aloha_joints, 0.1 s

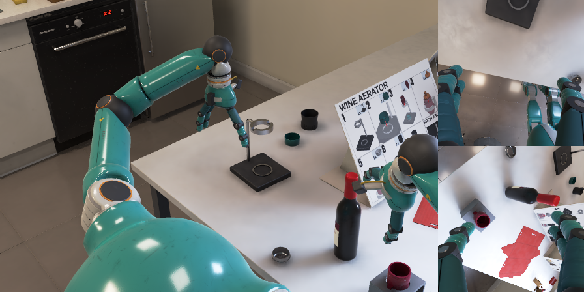R joints 92 91 -19 128 -68 87 -157, 414 -190 287, 36 38 -85, 58 62 53, 109, tips 0 -62 149, 12 64 149, -12 64 149. L joints 103 77 -45 92 -82 115 -47, 518 314 222, 0 0 -100, 0 -100 0, 126, tips 0 75 145, 12 -74 147, -12 -74 147. Torso joints 384. Base. Camera -390 -531 979, 61 58 -54, 66 -75 -6
[1.794, 1.345, -0.782, 1.613, -1.435, 1.999, -0.828, 1.00, 0.000, 0.075, 0.145, 0.012, -0.074, 0.147, -0.012, -0.074, 0.147, 1.597, 1.583, -0.335, 2.240, -1.188, 1.513, -2.746, 0.86, 0.000, -0.062, 0.149, 0.012, 0.064, 0.149, -0.012, 0.064, 0.149, 0.384, 0.000, 0.000, 0.000]

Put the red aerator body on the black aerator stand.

[1.794, 1.345, -0.781, 1.613, -1.434, 1.999, -0.828, 1.00, 0.000, 0.075, 0.145, 0.012, -0.074, 0.147, -0.012, -0.074, 0.147, 1.649, 1.546, -0.401, 2.212, -1.217, 1.582, -2.640, 0.84, 0.000, -0.062, 0.148, 0.012, 0.065, 0.148, -0.012, 0.065, 0.148, 0.384, 0.000, 0.000, 0.000]
